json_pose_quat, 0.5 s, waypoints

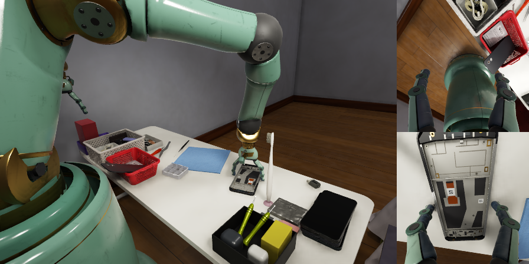R 301 -444 12, 0 0 -100, 43 90 0, 77, tips 0 -45 97, 0 43 97. L 354 82 232, 0 0 -100, 0 -100 0, 83, tips 0 50 96, 0 -49 97. Camera -278 -316 383, 93 2 -35, 0 -100 -6
{"right": {"position": [0.301, -0.444, 0.012], "rotation": [0.000, -0.222, -0.975, 0.000], "gripper": 0.077, "thumb": [0.000, -0.045, 0.097], "index": [0.000, 0.043, 0.097]}, "left": {"position": [0.354, 0.082, 0.232], "rotation": [0.001, -1.000, 0.000, 0.002], "gripper": 0.083, "thumb": [0.000, 0.050, 0.096], "index": [0.000, -0.049, 0.097]}}

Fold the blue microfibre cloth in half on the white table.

{"right": {"position": [0.303, -0.440, 0.039], "gripper": 0.068, "thumb": [0.000, -0.038, 0.097], "index": [0.000, 0.036, 0.097]}}
